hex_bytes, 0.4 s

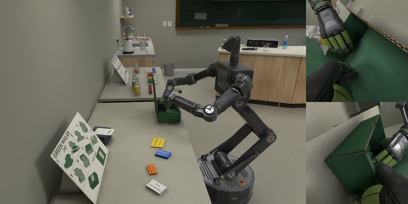R 73 785 1810, -52 85 -5, 8 -1 -100, 4, tips 15 44 122, 21 63 124, 4 63 124, -13 63 121, -27 64 109. L 63 783 1640, -31 95 0, 8 2 -100, 88, tips 15 5 124, 21 -98 125, 4 -98 125, -13 -99 122, -27 -97 106. Base. Camera 1610, 0 38 93, 100 1 0

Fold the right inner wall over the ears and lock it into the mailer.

7F08178067BB7D47E9FFF7CE6FA8B180688583F8018338187FA8298108008008008797E27CC800800800173800800800800800800800800800800800800800800800800800800
